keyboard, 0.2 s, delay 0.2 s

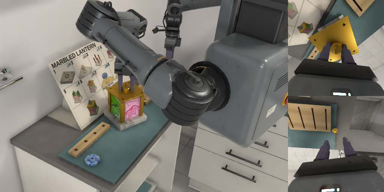R 166 663 1415, 0 100 0, 26 0 97, 44. L -36 658 1108, 0 100 0, 100 0 -2, 37. Camera 824, 3 53 85, 100 -6 0

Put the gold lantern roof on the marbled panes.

L> f5 w1 x37
